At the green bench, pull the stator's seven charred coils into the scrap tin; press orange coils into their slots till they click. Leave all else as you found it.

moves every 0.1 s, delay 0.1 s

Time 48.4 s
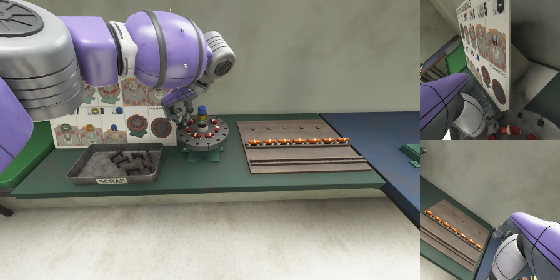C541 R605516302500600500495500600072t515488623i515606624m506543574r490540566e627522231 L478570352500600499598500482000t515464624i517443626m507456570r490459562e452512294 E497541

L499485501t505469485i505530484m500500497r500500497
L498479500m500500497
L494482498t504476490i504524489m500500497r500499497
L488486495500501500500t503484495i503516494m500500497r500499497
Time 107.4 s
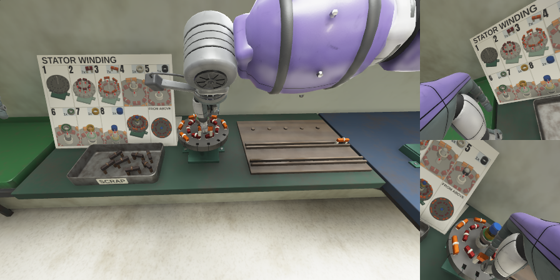C541 R495562333500600503501497600000t515536624i517558625m507545563r490543555e569504294 L392545317500600500547500412021t515478624i515429625m506457574r490460566e376523230 E497541

R500512500
R501505500
hold
hold
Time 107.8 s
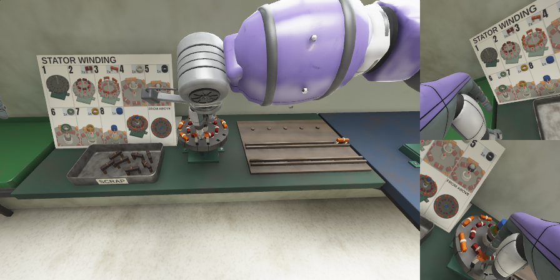C541 R495565333500600504501496600000t515536624i517558625m507545563r490543555e569506295 L392545317500600500547500412021t515478624i515429625m506457574r490460566e376523230 E497541

hold
hold
hold
R501500500
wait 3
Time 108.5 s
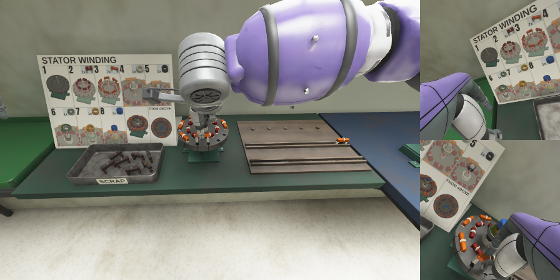C541 R495565333500600504501496600000t515536624i517558625m507545563r490543555e569506295 L392545317500600500547500412021t515478624i515429625m506457574r490460566e376523229 E497541

R500501498501500500500
R500502496504499499500
R500503495505498499500e499497499
R500502497503499500500
R500503499
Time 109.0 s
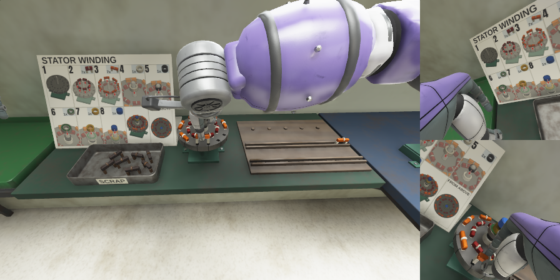C541 R495566332501600509499491600000t515536624i517558625m507545563r490543555e569505294 L392544317500600500547500412021t515478624i515429625m506457574r490460566e376523230 E497541

R500504500
R500506499
R500506499
R500506499
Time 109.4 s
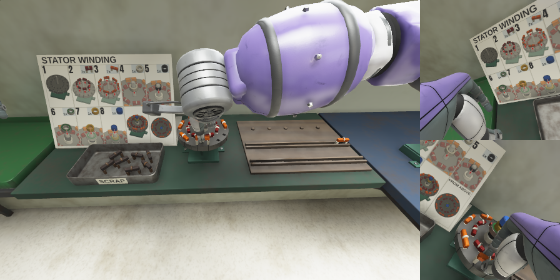C541 R495568331500600509499491600000t515536624i517558625m507545563r490543555e569507295 L392544317500600500547500412021t515478624i515429625m506457574r490460566e376523229 E497541

R500506499
R500506499
R499506500t503516494i502483493
R499506500
